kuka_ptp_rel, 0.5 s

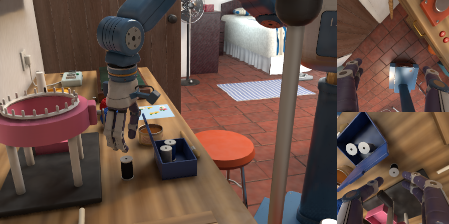R joints 122 18 64 -15 -58 -19, 638 -388 104, -4 -6 -100, 98 21 -5, 39, tips 0 -29 145, 12 28 146, -12 27 147. L joints 131 0 64 0 -66 90, 659 225 204, 0 0 -100, 0 -100 0, 126, tips 0 75 145, 12 -74 147, -12 -74 147. Torso joints 678. Camera 1126 38 424, -78 -50 -37, -53 85 -2

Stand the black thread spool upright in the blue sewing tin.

R: PTP_REL {A1 -1.38, A2 -0.01, A3 -0.18, A4 0.25, A5 1.18, A6 -0.08}
R: GRIP(39.2)
